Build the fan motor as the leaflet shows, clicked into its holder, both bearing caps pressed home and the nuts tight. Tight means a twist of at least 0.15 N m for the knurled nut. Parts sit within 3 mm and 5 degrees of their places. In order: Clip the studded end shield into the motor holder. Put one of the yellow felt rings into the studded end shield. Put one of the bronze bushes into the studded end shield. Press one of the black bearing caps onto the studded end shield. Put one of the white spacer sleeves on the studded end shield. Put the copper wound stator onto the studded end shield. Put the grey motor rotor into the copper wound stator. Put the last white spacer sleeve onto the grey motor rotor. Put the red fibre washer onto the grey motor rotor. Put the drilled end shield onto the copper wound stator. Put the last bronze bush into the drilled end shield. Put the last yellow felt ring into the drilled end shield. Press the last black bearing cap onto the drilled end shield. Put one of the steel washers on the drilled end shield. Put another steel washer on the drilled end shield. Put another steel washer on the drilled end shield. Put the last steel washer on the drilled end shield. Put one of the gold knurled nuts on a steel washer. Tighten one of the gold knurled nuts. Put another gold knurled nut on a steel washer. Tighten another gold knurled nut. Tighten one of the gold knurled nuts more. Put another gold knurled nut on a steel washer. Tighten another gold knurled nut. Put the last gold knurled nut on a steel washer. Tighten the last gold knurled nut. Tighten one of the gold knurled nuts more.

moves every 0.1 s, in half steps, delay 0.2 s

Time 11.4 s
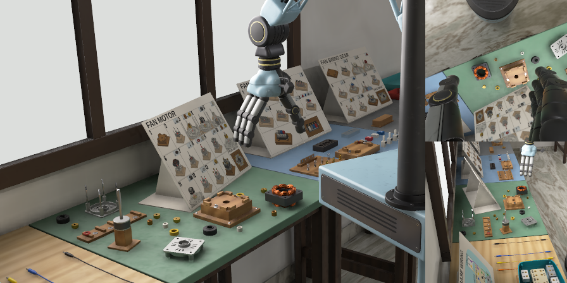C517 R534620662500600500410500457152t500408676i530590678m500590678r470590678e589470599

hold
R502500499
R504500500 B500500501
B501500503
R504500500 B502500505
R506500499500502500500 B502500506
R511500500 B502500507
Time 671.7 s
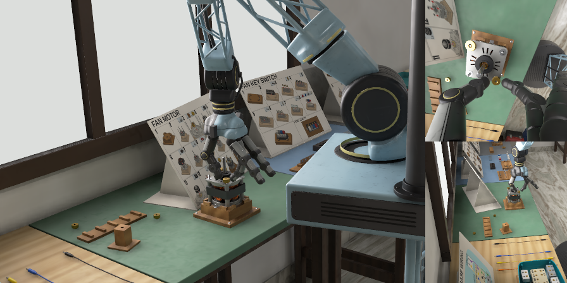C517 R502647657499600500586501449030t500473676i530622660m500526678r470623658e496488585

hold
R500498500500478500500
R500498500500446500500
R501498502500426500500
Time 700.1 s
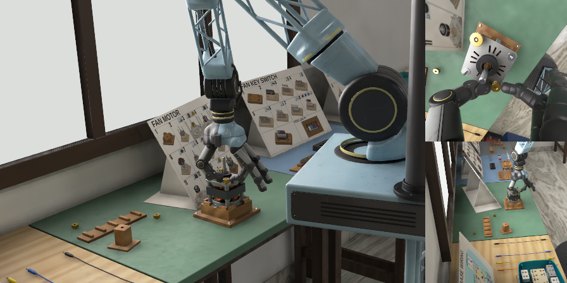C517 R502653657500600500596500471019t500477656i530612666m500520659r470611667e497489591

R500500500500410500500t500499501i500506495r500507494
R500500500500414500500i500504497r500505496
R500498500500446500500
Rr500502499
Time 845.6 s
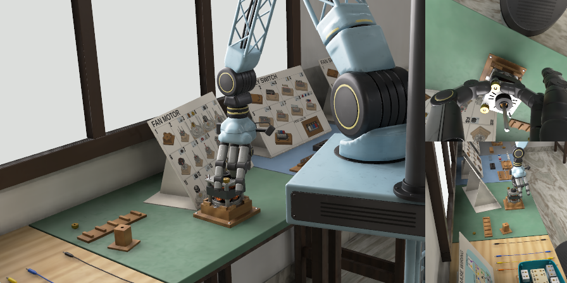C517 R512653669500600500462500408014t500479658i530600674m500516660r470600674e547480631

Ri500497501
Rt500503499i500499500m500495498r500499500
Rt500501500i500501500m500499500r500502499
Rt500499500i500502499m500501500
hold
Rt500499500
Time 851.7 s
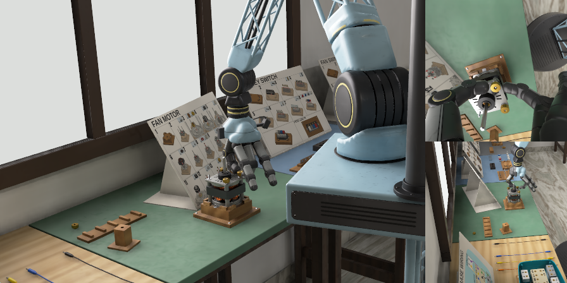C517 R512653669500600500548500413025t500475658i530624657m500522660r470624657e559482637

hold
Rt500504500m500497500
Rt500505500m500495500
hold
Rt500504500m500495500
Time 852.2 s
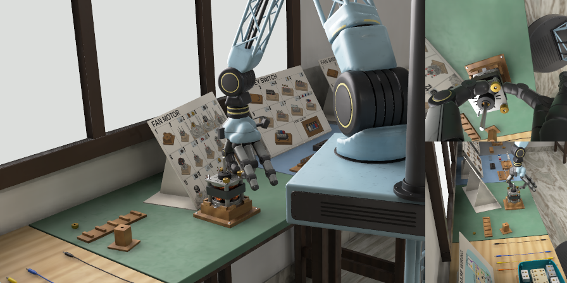C517 R512653669500600500548500412021t500476658i530624657m500521660r470624657e559482637

Rt500499500m500500501
Rt500501498i500499502m500497498r500499501
Rt500503497i500496504m500493496r500495505
Rt500505497i500493506m500491495r500493506
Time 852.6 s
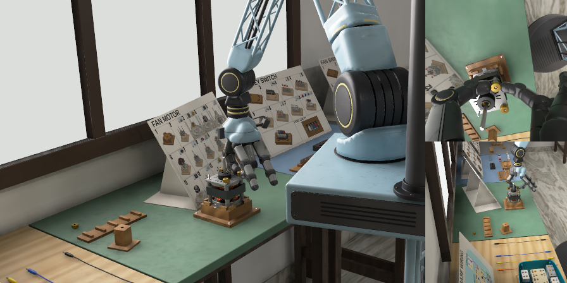C517 R512653669500600500548500412016t500478658i530624657m500518660r470624658e559482637

R500500500500518500500i500492506r500492506
R500500500500550500500t500506498i500492506m500491496r500492506
R500498500500572500500i500492506r500492506
R500498500500578500500i500492505r500492505
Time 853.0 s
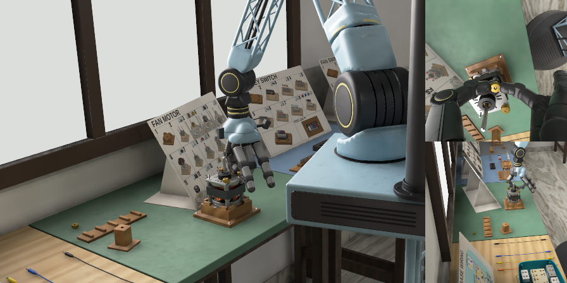C517 R512653669500600500532500405014t500479657i530616664m500517659r470615665e556482636

R500500500500578500500i500492505r500492505
R500500500500578500500i500492505r500492505
R499500498500560500500i500492505r500492505
R501500497500528500500i500492505r500492504
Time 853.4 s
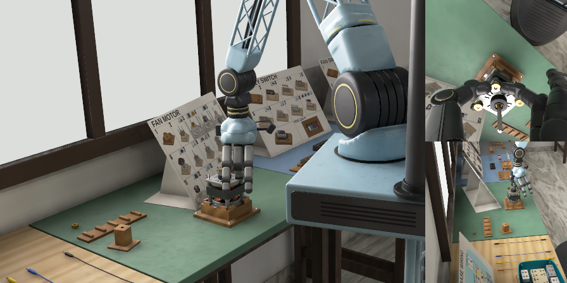C517 R512653669499600500474500404014t500479657i530606671m500517659r470605671e550481632

Ri500493503r500495502
hold
Ri500497501r500497501
Rt500503499i500501500m500495498r500499501
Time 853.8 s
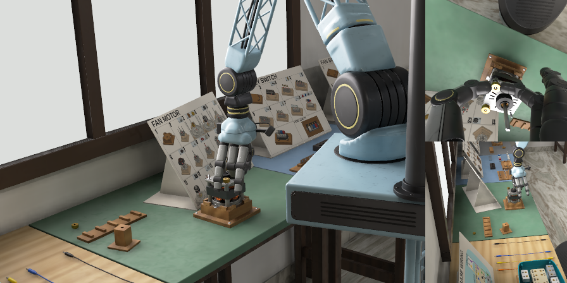C517 R512653669499600500461500408014t500479657i530596676m500517659r470596675e548480631

Rt500501500i500502500m500499500r500501500
Rt500499500m500501500
hold
R500500500t500499500m500501500
Rt500499500m500501500
Rt500496500m500504500
Rt500496499
Ri500502499r500502499
Rt500499500i500513492r500514492
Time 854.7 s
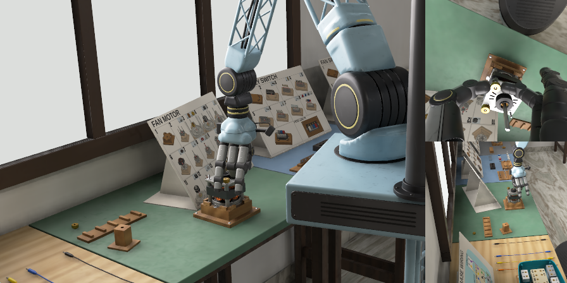C517 R512653669500600500462500408021t500476658i530598675m500520660r470598675e548480631

R500500500500482500500t500501501i500515491m500501500r500516490e497500499
R500500500500452500500t500501501i500515490r500516489e512502508
R500500500500430500500i500513490r500514489
R503500501500422500500i500511491r500511492
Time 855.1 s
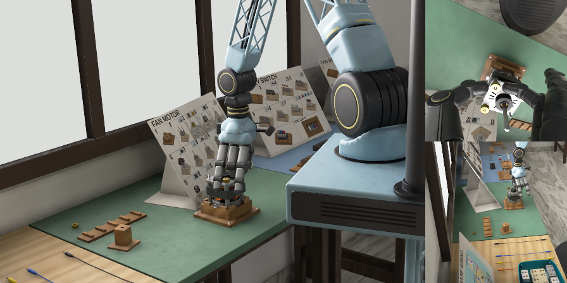C517 R512653669500600500471500404025t500474658i530611668m500522660r470611668e549480632

R500500500500420500500
R500500500500422500500i500504496r500503498
R500500500500440500500i500502498r500501499
R500500500500472500500
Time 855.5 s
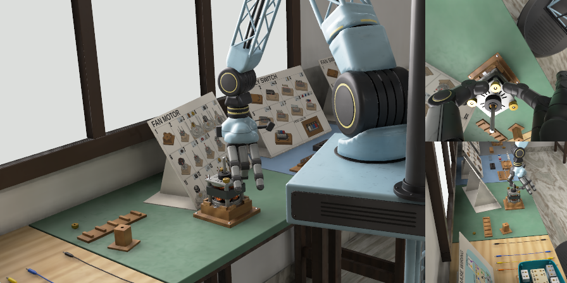C517 R512653669500600500530500404025t500475658i530623658m500523660r470624658e557482636

hold
Rr500503497
hold
Rt500504500m500497500r500503498
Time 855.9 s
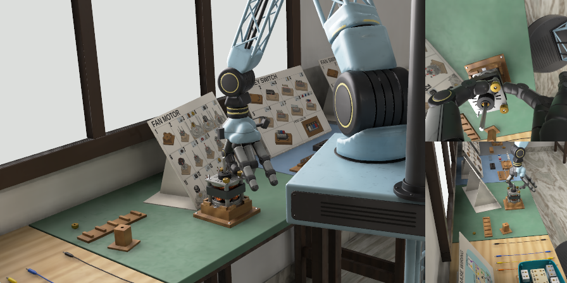C517 R512653669500600500548500412025t500475658i530624657m500523660r470622659e558483637

Rt500505500m500495500
Rt500505500
Rt500499500m500495500
Rt500499500m500499500
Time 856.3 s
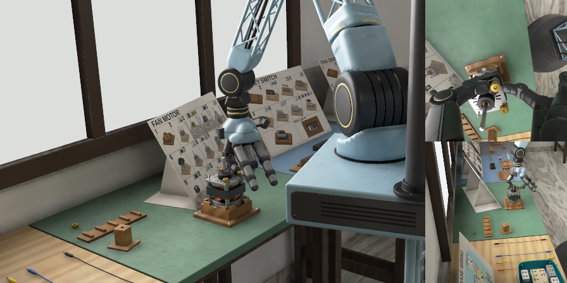C517 R512653669500600500548500412018t500478658i530624657m500519660r470624658e558482637

Rt500501498i500498502m500497498r500498502
Rt500505497i500494505m500494496r500493506
Rt500506497i500493506m500492496r500493506
R500500500500518500500i500492506r500492506
R500498500500548500500t500506498i500492506m500492497r500492506
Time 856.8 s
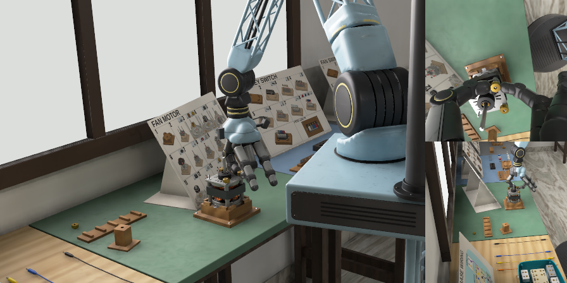C517 R512653669500600500548500412016t500478657i530621660m500517659r470620661e558483637

R500498500500570500500i500492506r500492506
R500498500500578500500i500492505m500491497r500492505
R500498500500580500500t500506498i500492505m500491496r500492505
R502500499500578500500i500492505r500492505
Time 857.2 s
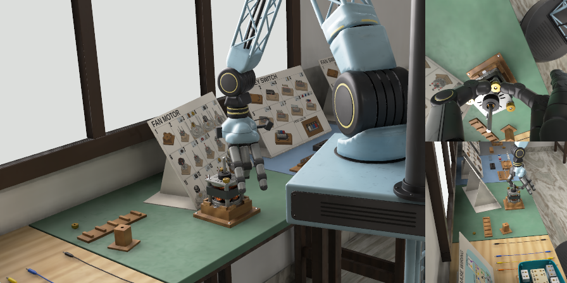C517 R512653669500600500511500401014t500479657i530611667m500517659r470611668e553481634

R502500499500560500500i500492505r500492505
R502500499500528500500t500506497i500491504r500493504
hold
Ri500495502
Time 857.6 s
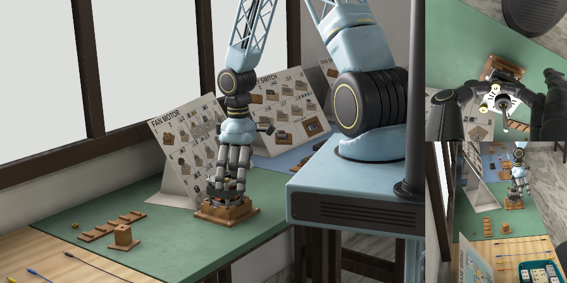C517 R512653669500600500462500407014t500479658i530601673m500517660r470601674e549480632

hold
Rt500503499i500499500m500495498
Rt500501500i500501499m500499500r500501500
Rt500499500m500501500
hold
Rt500499500i500501500m500501500r500499500
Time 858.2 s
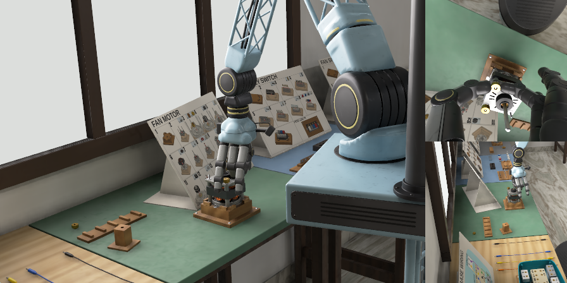C517 R512653669500600500462500407017t500478658i530596675m500518660r470600675e549480632

Rt500499500
Rt500495500m500504500
Rt500495499m500504499
Rt500497500i500505498r500505497
Rt500499500i500514492m500502500r500515491
R500498500500484500500t500501500i500517490r500516490
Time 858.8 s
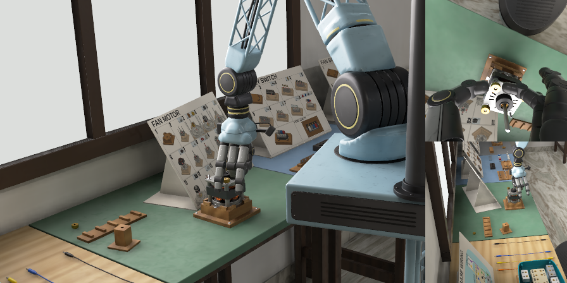C517 R512653669500600500462500407025t500474658i530598675m500522659r470599674e549480632

R500500500500452500500i500516489r500516489
R500500500500428500500i500512491r500512490e519504513
R498500501500422500500i500509493r500509493e522504514
R497500499500422500500i500506496e531506519
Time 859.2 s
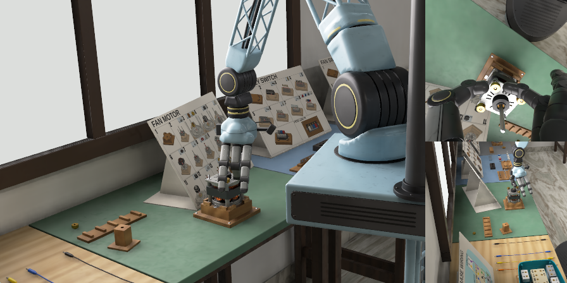C517 R513653669500600500492500400025t500474658i530617662m500523660r470619662e551481633

R500500500500422500500i500504497r500503498
R500500500500440500500i500502498
R500500500501472502500
Ri500504496r500501499
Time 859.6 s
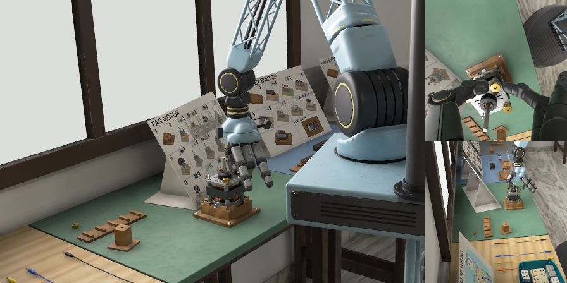C517 R512653669500600500545500411025t500475658i530622659m500523660r470624658e558482637

R500500500500500500500i500505496
R500500500
hold
Ri500501499r500502498
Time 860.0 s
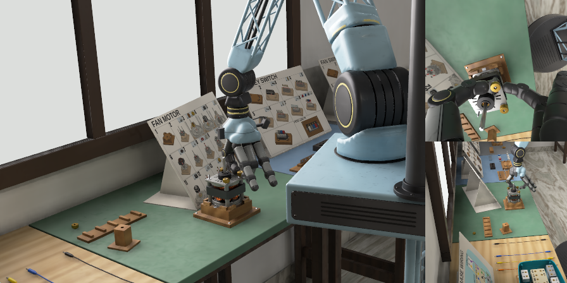C517 R512653669500600500548500412025t500475658i530624658m500523660r470623658e558482637

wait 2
Rt500503500m500497500r500502498
Rt500505500m500495500
hold
Rt500500501m500495500
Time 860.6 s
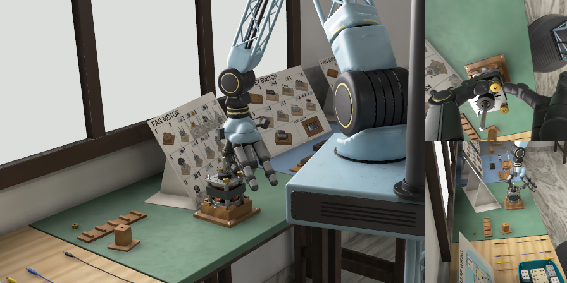C517 R512653669500600500548500412021t500477658i530625657m500521660r470622659e558482637

Rt500498500m500495500
Rt500501499i500499501m500498499r500502498
Rt500504498i500495504m500495497r500498501
Rt500506497i500493506m500492495r500494505
R500500500500524500500i500493506r500493506
